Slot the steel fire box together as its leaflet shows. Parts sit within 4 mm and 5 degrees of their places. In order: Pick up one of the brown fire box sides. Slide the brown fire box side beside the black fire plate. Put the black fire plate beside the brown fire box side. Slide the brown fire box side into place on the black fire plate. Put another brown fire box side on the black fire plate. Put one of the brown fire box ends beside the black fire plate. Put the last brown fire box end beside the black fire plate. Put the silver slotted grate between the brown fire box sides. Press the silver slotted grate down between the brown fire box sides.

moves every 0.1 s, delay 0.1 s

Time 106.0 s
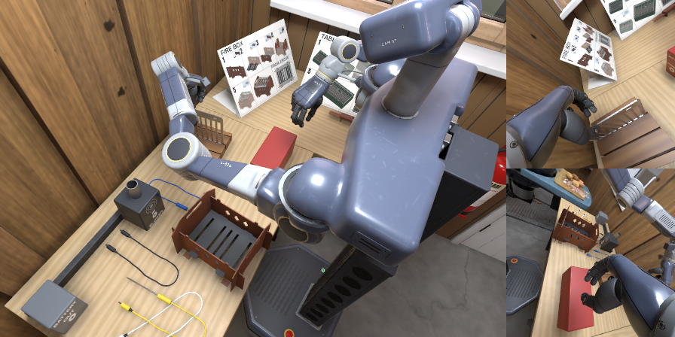C552 R557661428500600500421500439022t515529624i523565625m506566625r490540566l478539560e651613458 L465674457500600500468500405022t515472624i524434625m506435625r490460566l478461559e475632359

L500519499
L500519498
L501514498
L501508498
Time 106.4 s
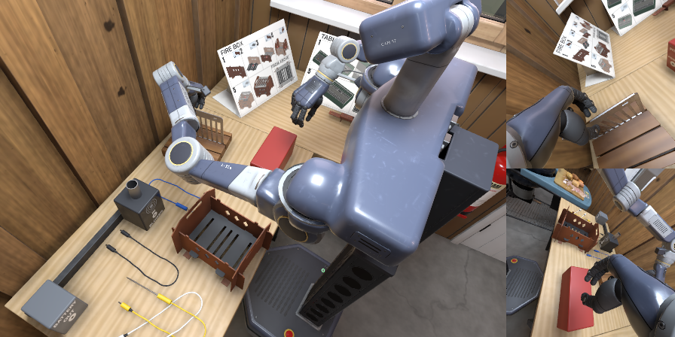C552 R557661428500600500421500439022t515529624i523565625m506566625r490540566l478539560e651613458 L465683457500600500468500405022t515472624i524434625m506435625r490460566l478461559e477636360

L500503498
hold
hold
Lt500496500i500503500m500503500
Li500504500m500504500
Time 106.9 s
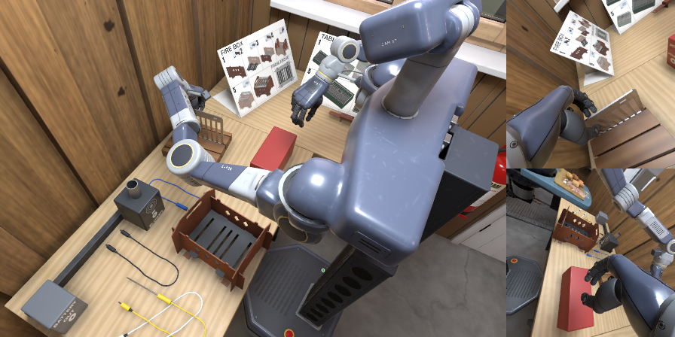C552 R557661428500600500421500439022t515529624i523565625m506566625r490540566l478539560e651613458 L465686457500600500468500405022t515472624i524434625m506435625r490460566l478461559e477637359

Lt500496500
Lt500496500i500504500m500504500
Lt500496500i500504500m500504500
Lt500496500i500504500m500504500
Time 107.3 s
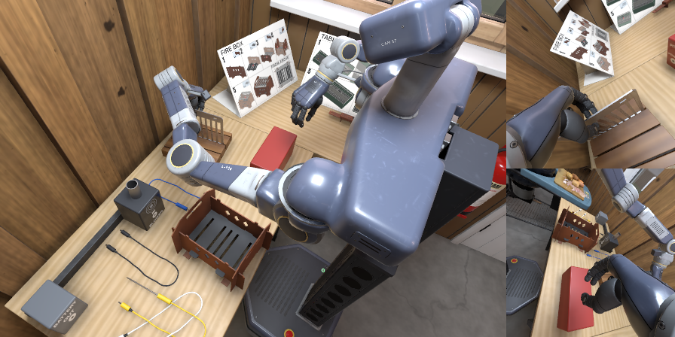C552 R557661428500600500421500439022t515529624i523565625m506566625r490540566l478539560e651613458 L465686457500600500468500405013t515467624i524439625m506439625r490460566l478461559e477637359

Lt500496500i500504500m500504500
Lt500496500i500504500m500504500
Lt500496500i500504500m500504500
Lt500496500i500505500m501500500
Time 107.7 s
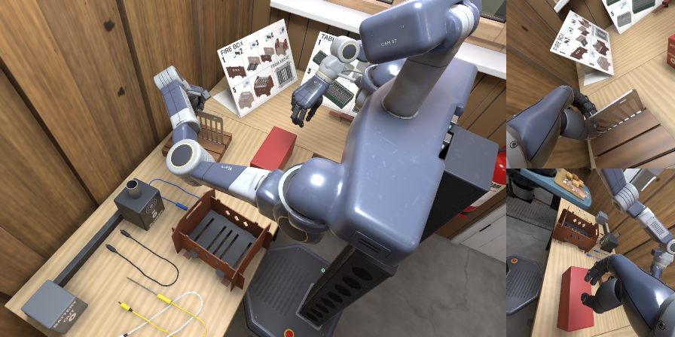C552 R557661428500600500421500439022t515529624i523565625m506566625r490540566l478539560e651613458 L465685457500600500468500405004t515463624i524443625m506444625r490460566l478461559e477637359

Lt500501500i500505500m500499500
Lt500496499i499501499m500502499
Lt501489496i498504498m499506498r500500497l501500498
Lt502483493i497506496m499508496
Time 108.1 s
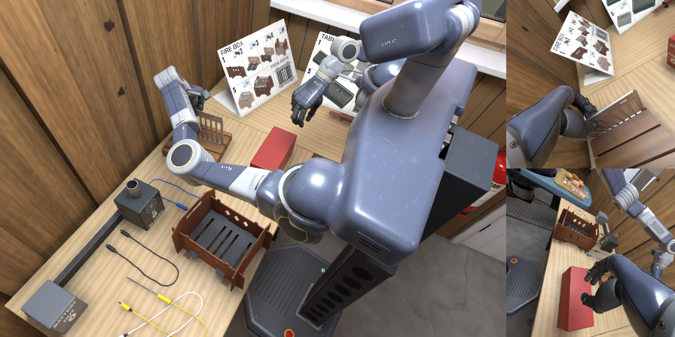C552 R557661428500600500421500439022t515529624i523565625m506566625r490540566l478539560e651613458 L465685457500600500468500405001t515462625i525446626m506445625r490460566l478461559e477637359

Li498507497r500500497l501499497
L500495498t502484494i498508497m500508496r500500497
L500490499i499508497r500500497l501500498
L501481499t502485495r500500497l500500498e497488500
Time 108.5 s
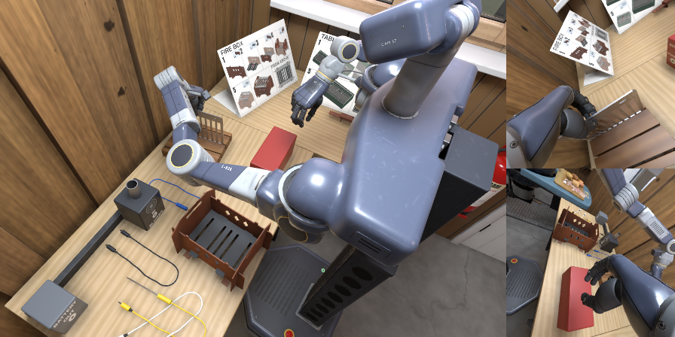C552 R557661428500600500421500439022t515529624i523565625m506566625r490540566l478539560e651613458 L465685457500600500467500405000t515459624i523446625m506446625r490460563l479460556e477637359

L501474498r500500497l500500498
L501470498
L501472498t501485494r500499497l500499498
L502479499
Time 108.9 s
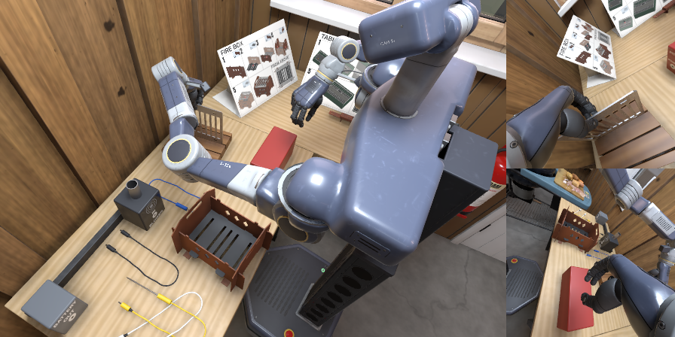C552 R557661428500600500421500439022t515529624i523565625m506566625r490540566l478539560e651612458 L465676457500600500468500405000t515460624i524446625m507446625r490460559l479460554e475632359

L501487499
L501493499r500499498l500499498
L500496498
hold
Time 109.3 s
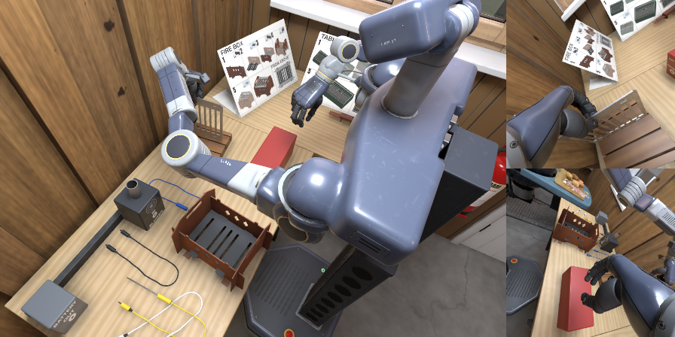C552 R557661428500600500421500439022t515529624i523565625m506566625r490540566l478539560e651613458 L465671457500600500468500405000t515459624i524446625m507446625r490459557l479459552e475630360

Li498507497r499498499
L502497497
L506494494500501500500
L512490489500502500500
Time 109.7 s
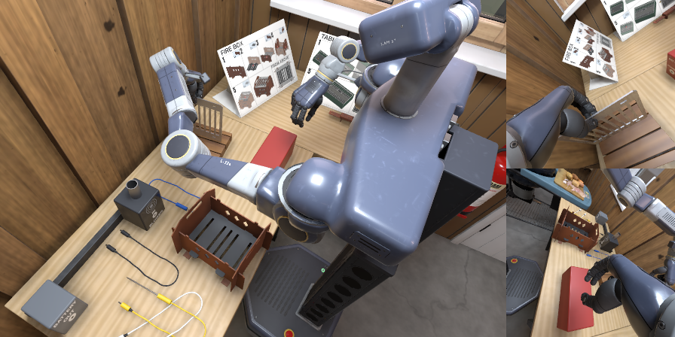C552 R556661428500600500421500439022t515529624i523565625m506566625r490540566l478539560e651613458 L465670457500600500468500405000t515459624i523446625m507446625r490457556l478458551e475630359

L522482482500503500500
L530476476500504500500e488497479
L535472472500505500500e488494479
L537471471500505499500e490493481
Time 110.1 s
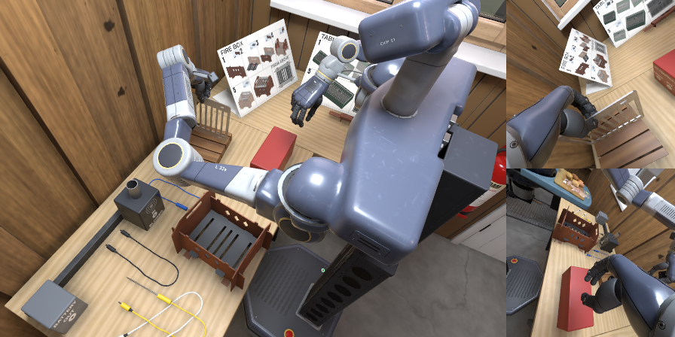C552 R556661428500600500421500439022t515529624i523565625m506566625r490540566l478539560e651613458 L476663449500600500463500407000t515459624i523446625m507446625r490457555l478458551e470629350

L539472472500505499500e492493485
L539474472499505499500e494493488
L539476471499505499500e496494490
L540477471500506499500e496493491
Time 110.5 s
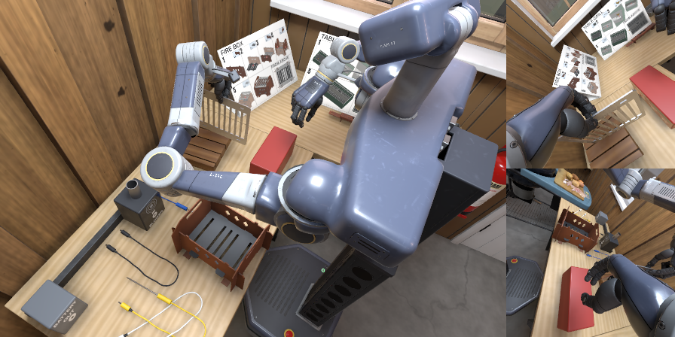C552 R557661428500600500421500439022t515529624i523565625m506566625r490540566l478539560e651612458 L493652437500600500456500410000t515459624i523446625m507446625r490457555l478458551e467626343

L540480470500506499500e497494493
L540482468499506499500e498494495
L541482468499505499500e498493496
L542485469499505499500e499493500
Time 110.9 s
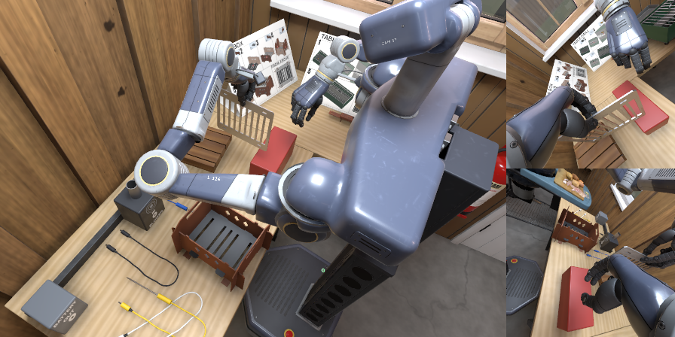C552 R557660428500600500421500439022t515529624i523565625m506566625r490540566l478539560e651612458 L512644425501600500448500415000t515459624i523446625m507446625r490457555l478458551e466624340

L541487470500506499500e500493501
L538488472500506500500e500493503
L528491479499504500500e501494505
L518494486499502499500e501496504
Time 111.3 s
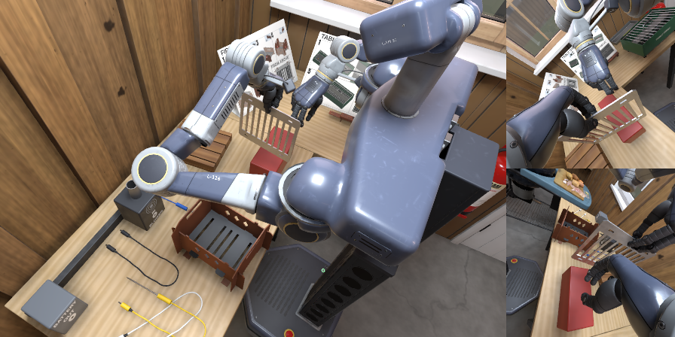C552 R557661427500600500421500439022t515529624i523565625m506566625r490540566l478539560e651613458 L529639413501600499441500419000t515459624i523446625m507446625r490457555l478458551e466621341

L508496493500501499500e500499501
hold
L500498499
hold
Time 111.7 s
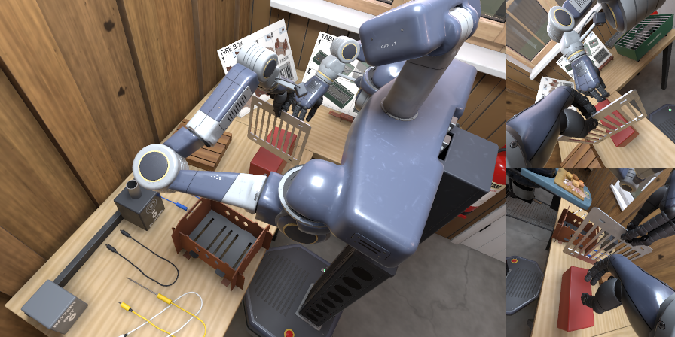C552 R557661428500600500421500439022t515529624i523565625m506566625r490540566l478539560e651613459 L532638411502600499440500420000t515459624i523446625m507446625r490457555l478458551e466620341

hold
hold
B500504501
B499514504
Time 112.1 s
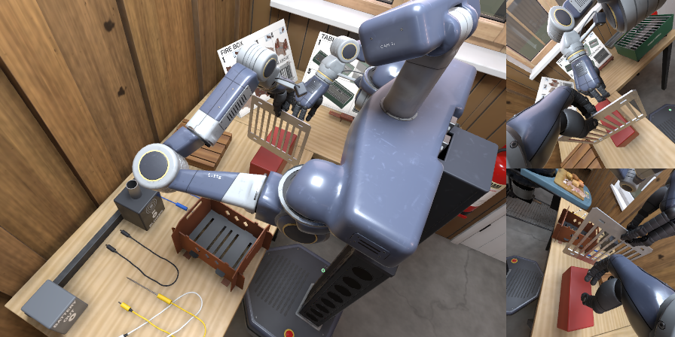C552 R557661428500600500421500439022t515529624i523565625m506566625r490540566l478539560e651613458 L532638411502600499440500420000t515459624i523446625m507446625r490457555l478458551e466620342

B497528507
Lt500485494i499506498m499509496 B495541511
B494551513
B494557515
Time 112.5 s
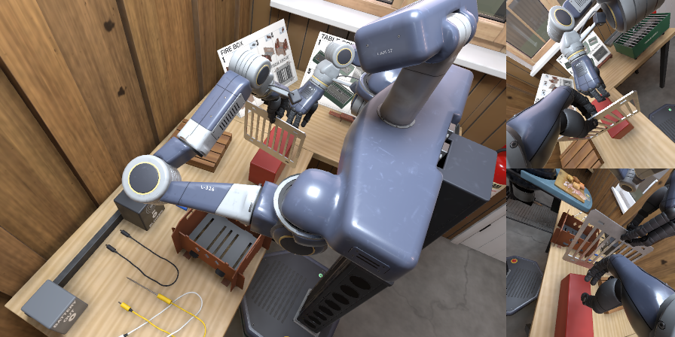C552 R550661418500600499422499437022t515529624i523565625m506566625r490540566l478539560e643612450 L526639402501600498442499419000t515459624i523446625m507446625r490457555l478458551e461621328

B494557515
B495552514
B495543511
B496532508
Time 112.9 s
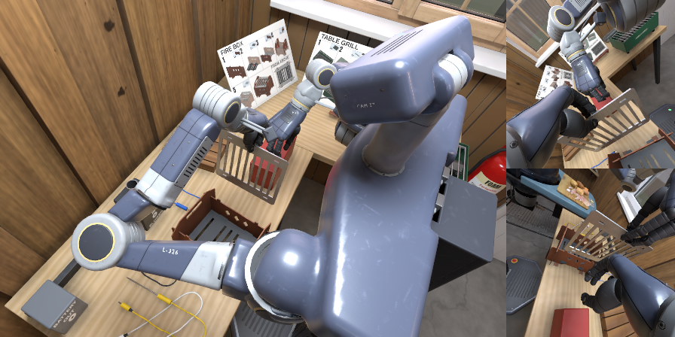C552 R535660392500600500425501434022t515529624i523565625m506566625r490540566l478539560e628613430 L512638374502600499446501416000t515459624i524446625m507447625r490457555l478458551e451620302

B498518505
hold
hold
hold
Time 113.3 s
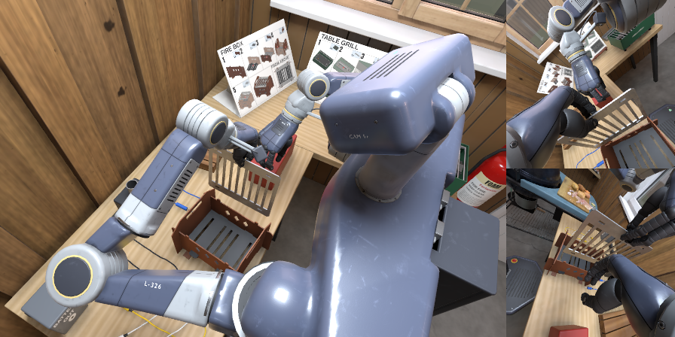C552 R530660383500600500426500432022t515529624i523565625m506566625r490540566l478539560e622613423 L507638365502600499447501415000t515459624i524446625m507447625r490457555l478458551e447620291

hold
hold
hold
L499507496
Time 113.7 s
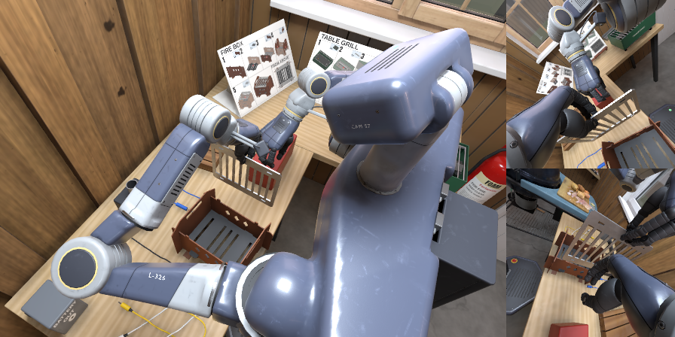C552 R531661385500600500426500432022t515529624i523565625m506566625r490540566l478539560e622613423 L508638367502600499447500415000t515459624i524446625m507447625r490457555l478458551e447620291

L499518498
L499521499
L499518499
L499510498
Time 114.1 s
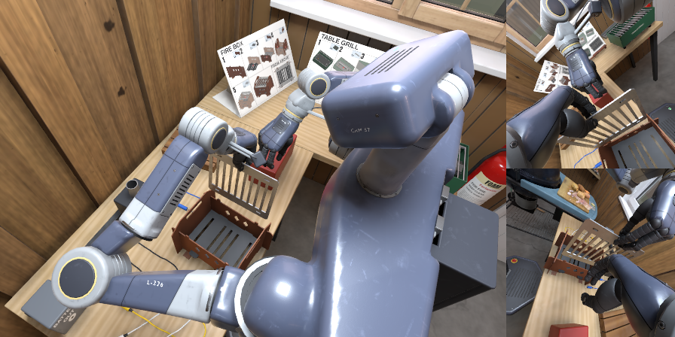C552 R531661385500600500426500432022t515529624i523565625m506566625r490540566l478539560e622613423 L507646366502600499447500415000t515459624i524446625m507447625r490457555l478458551e447627289

L500502497
hold
hold
hold
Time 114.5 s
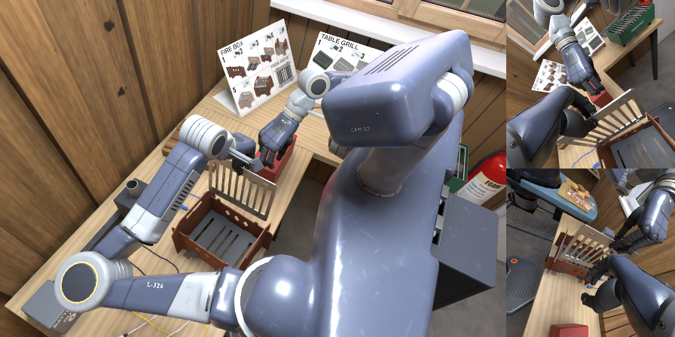C552 R531660384500600500426500432022t515529624i523565625m506566625r490540566l478539560e622613423 L507648365502600499447500415000t515459624i524446625m507447625r490457555l478458551e447627288

hold
L500498500
hold
Lt500486494m499509494
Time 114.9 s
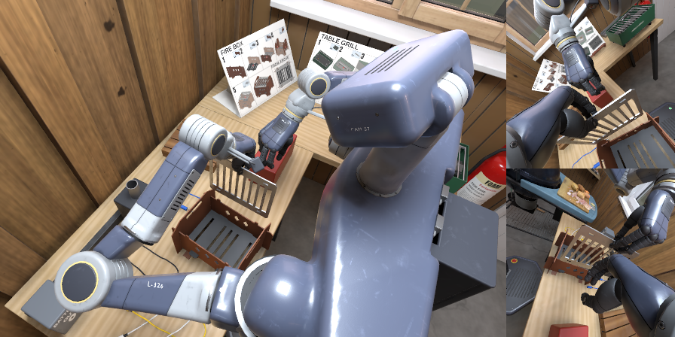C552 R531661385500600500426500432022t515529624i523565625m506566625r490540566l478539560e622613423 L507648366502600499447500415000t515459624i524446625m507447625r490457555l478458551e447627288

hold
hold
L501501500500501499500
L502503502500503499500
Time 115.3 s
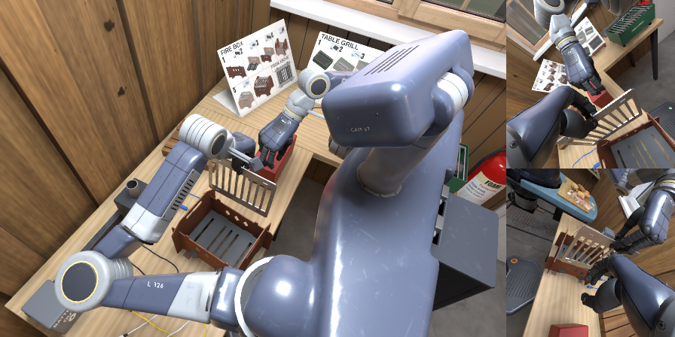C552 R531661385500600500426500432022t515529624i523565625m506566625r490540566l478539560e622613423 L507648366502600499447500415000t515460624i524446625m507448624r490457555l478458551e447627289

L503506502499504499500
L503509501499504499500e501505501
L502511500e500506498
L500512499e500509496
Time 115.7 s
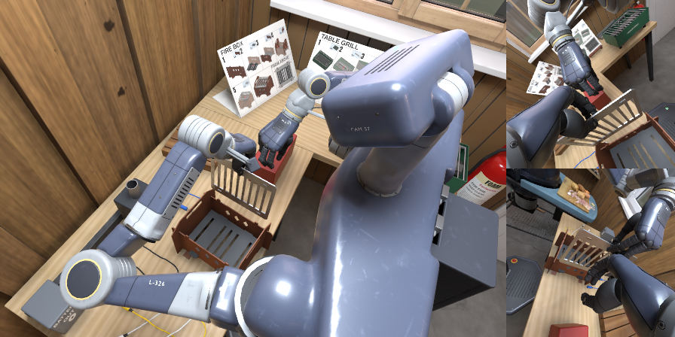C552 R531660385500600500426500432022t515529624i523565625m506566625r490540566l478539560e622613423 L508652367504600498442500418000t515460624i524446625m507448624r490457555l478458551e448630290

L499513496501500499500e500512492
L497514493503500498500e500516484
L491512485507500496500e502527467
L486506477511500493500e507536449
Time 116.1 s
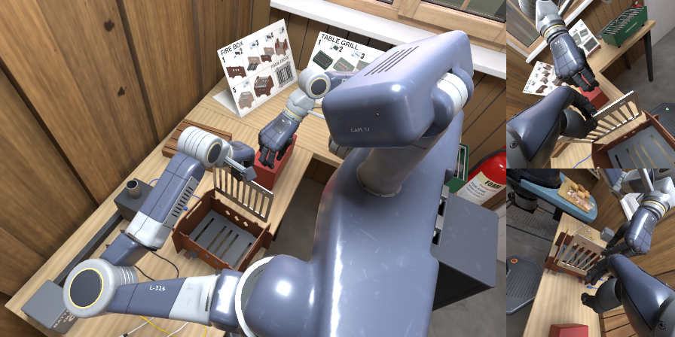C552 R531661385500600500426500432022t515529624i523565625m506566625r490540566l478539560e622613423 L507659366506600501442504419000t515460624i524447625m507447624r490457555l478458551e449639281

L483504472514500491500e516542440
L483505470514500490500e526546440
L483507472514500490500i499504499m499509496e536547445
L484510474514500490500e546545452
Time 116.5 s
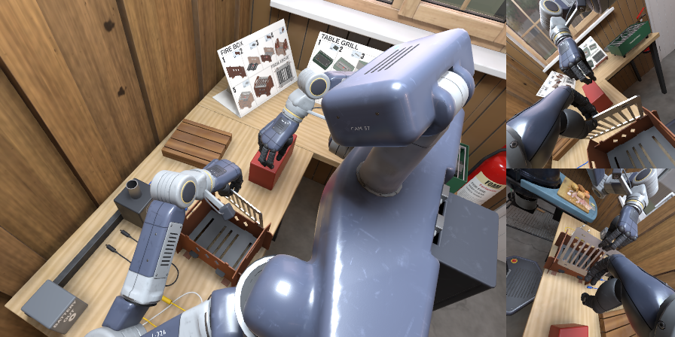C552 R530661384500600500426500432022t515529624i523565625m506566625r490540566l478539560e622613423 L500662356518597519444526421000t514460624i523447625m507447624r490457555l478458551e456654261

L484513474514500490500e554543460
L484516474514500491500e557538470
L484518476513500491500e556531481
L486519477513500491500e551524490
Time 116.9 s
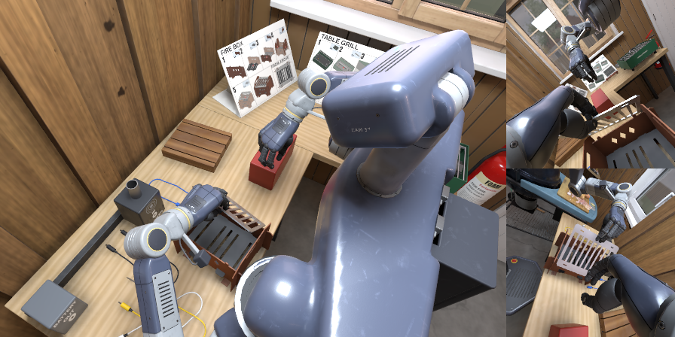C552 R531661384500600500426500432022t515529624i523565625m506566625r490540566l478539560e622613423 L494668346531586541450551430000t514460624i523447625m507447625r490457555l478458551e481674244

L487520479513501492500
L488522481512501492500
L489522484510500493500
L491520486509500494500t502484494
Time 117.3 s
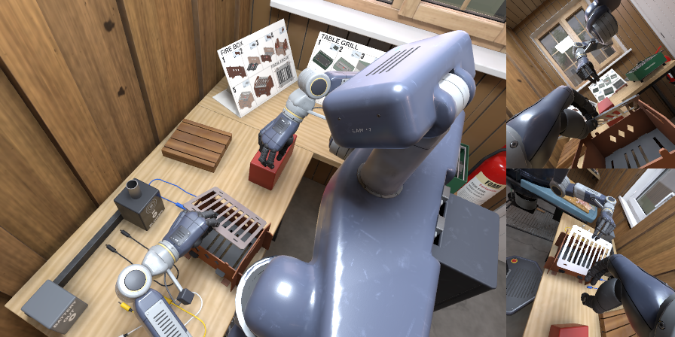C552 R531660384500600500426500432022t515529624i523565625m506566625r490540566l478539560e622613423 L489676338542570558458571444000t514461624i523447625m507447625r490457555l478458551e502684243

L492518487508500494500
L493517488507500495500
L494514490505500497500
L495510491503501498500e499499498
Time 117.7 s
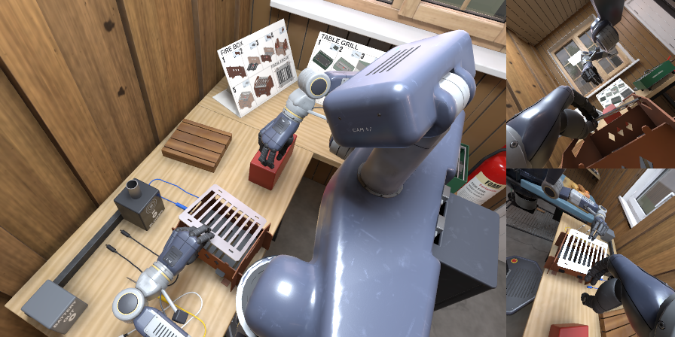C552 R531661385500600500426500432022t515529624i523565625m506566625r490540566l478539560e622613423 L486684334547557568465582455000t514461624i523448625m507447625r490457555l478458551e511687247

L496506492
L496503493499500499500
L495501494
L496501494499500500500i500503498m498511494
